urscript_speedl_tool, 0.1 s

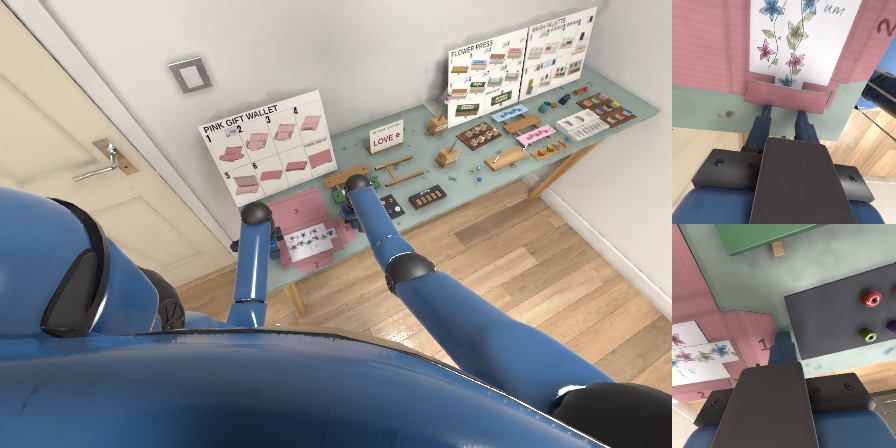R 66 832 460, 2 100 1, 93 -2 37, 0. L -210 810 349, -2 100 -1, 37 0 -93, 36. Base. Head 13 61. Camera 844, 0 87 49, 100 0 0

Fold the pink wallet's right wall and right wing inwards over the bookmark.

speedl(in_tool([-0.001, -0.004, 0.001, 0.00, 0.00, 0.00]), a=5) # right
rq_move(255) # right
speedl(in_tool([-0.049, 0.000, 0.039, 0.00, 0.00, 0.00]), a=5) # left
rq_move(158) # left
set_base([0.000, 0.000, 0.00])
set_head([0.00, 0.00])
